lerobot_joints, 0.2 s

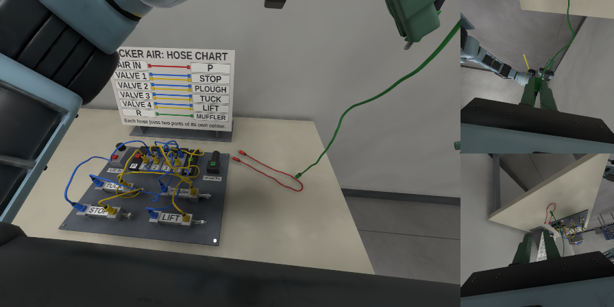R joints 102 84 -70 75 134 -88 -77, 464 -519 251, 26 70 -67, -94 34 0, 25. L joints 130 2 -62 76 115 -73 -16, 412 -174 484, -13 -76 -64, 99 -17 0, 12. Torso joints 434. Base. Head 5 50. Camera 176 7 520, 64 6 -76, 9 -100 0
{"right_j1.pos": 102.2, "right_j2.pos": 84.4, "right_j3.pos": -69.6, "right_j4.pos": 74.7, "right_j5.pos": 133.6, "right_j6.pos": -88.4, "right_j7.pos": -77.0, "right_grip.pos": 23, "left_j1.pos": 129.7, "left_j2.pos": 1.9, "left_j3.pos": -61.8, "left_j4.pos": 76.4, "left_j5.pos": 115.4, "left_j6.pos": -72.8, "left_j7.pos": -16.4, "left_grip.pos": 11, "t1.pos": 434.2, "forward.pos": 0.0, "left.pos": 0.0, "turn_left.pos": 0.0, "pan.pos": 5.4, "tilt.pos": 49.9}

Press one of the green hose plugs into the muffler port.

{"right_j1.pos": 102.2, "right_j2.pos": 84.4, "right_j3.pos": -69.6, "right_j4.pos": 74.7, "right_j5.pos": 133.6, "right_j6.pos": -88.4, "right_j7.pos": -77.0, "right_grip.pos": 23, "left_j1.pos": 126.8, "left_j2.pos": 2.9, "left_j3.pos": -62.9, "left_j4.pos": 79.9, "left_j5.pos": 113.6, "left_j6.pos": -71.0, "left_j7.pos": -15.9, "left_grip.pos": 0, "t1.pos": 434.3, "forward.pos": 0.0, "left.pos": 0.2, "turn_left.pos": 0.0, "pan.pos": 5.4, "tilt.pos": 49.8}
